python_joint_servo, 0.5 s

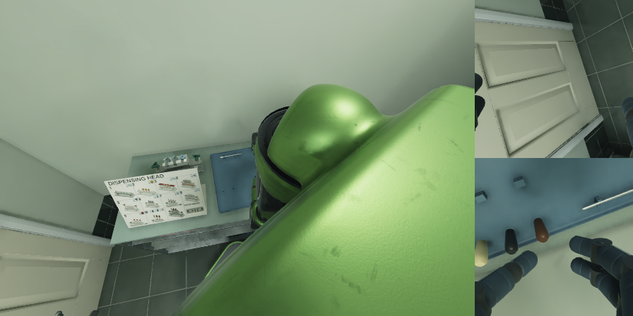R joints 55 0 107 -25 -80 -85, 353 -622 145, 47 -21 -85, 72 65 24, 30, tips 0 -24 145, 12 23 147, -12 23 147. L joints 36 -13 113 2 -96 -20, 427 421 110, 68 18 -71, -68 -18 -71, 126, tips 0 75 145, 12 -74 147, -12 -74 147. Torso joints 744. Base. Head -52 55. Camera 76 -58 919, 35 -45 -82, -79 -61 0
right.servo_j([0.956, -0.002, 1.864, -0.437, -1.401, -1.484])
right.gripper.move(0.030)
right.move_thumb(0.000, -0.024, 0.145)
right.move_index(0.012, 0.023, 0.147)
right.move_middle(-0.012, 0.023, 0.147)
left.servo_j([0.622, -0.224, 1.980, 0.033, -1.672, -0.355])
left.gripper.move(0.126)
left.move_thumb(0.000, 0.075, 0.145)
left.move_index(0.012, -0.074, 0.147)
left.move_middle(-0.012, -0.074, 0.147)
torso.move(0.744)
base.move(0.000, 0.000, 0.000)
head.move(-0.909, 0.959)

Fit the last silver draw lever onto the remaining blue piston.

right.servo_j([0.972, 0.022, 1.833, -0.459, -1.400, -1.566])
head.move(-0.907, 0.959)
